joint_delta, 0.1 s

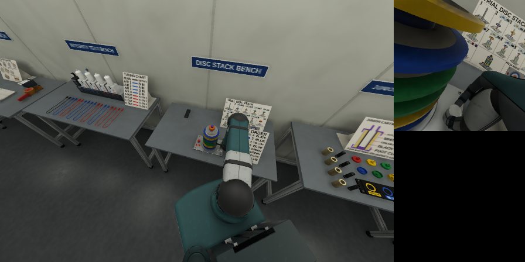R joints 33 86 87 -32 20, 531 -278 51, 16 14 -98, 66 -75 0, 10, tips 15 30 124, 15 64 125, 7 44 63. Torso joints 911. Base. Camera 10 147 1076, 58 -21 -79, -34 -94 0

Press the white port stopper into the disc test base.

R500499501499500490t501510497i502489497m500501500 B500500500
